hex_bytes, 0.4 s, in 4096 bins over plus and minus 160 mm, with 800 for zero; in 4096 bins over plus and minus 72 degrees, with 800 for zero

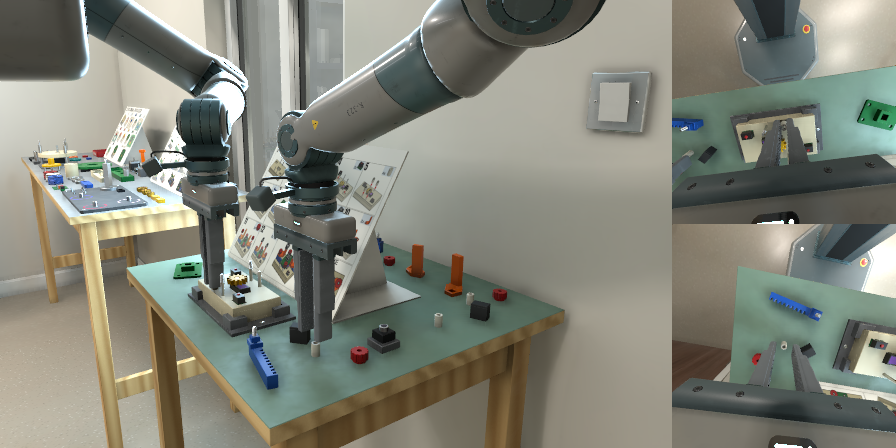R -31 322 666, 0 100 0, -60 0 80, 29. L -206 312 828, -1 100 0, -57 0 82, 11. Base. Camera 367, 0 25 97, 100 0 0

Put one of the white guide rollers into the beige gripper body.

7FD7FC8327FE8027F2C5E8018008008057F6800CB6800800800
